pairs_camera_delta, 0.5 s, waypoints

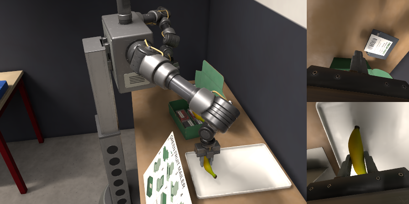R 256 297 1328, 6 83 55, 98 -14 11, 33. L 132 -152 1827, 25 78 58, 93 -36 8, 0. Base. Camera 1835, -5 -83 -55

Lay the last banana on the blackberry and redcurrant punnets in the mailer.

R: position x=-16 y=-108 z=+45 rotation rx=-0.2 ry=+0.0 rz=+0.0 grip=-4 | L: position x=+0 y=+0 z=+0 rotation rx=+0.1 ry=-0.2 rz=+0.2 | base forward=+1 left=+0 turn_left=+0.1
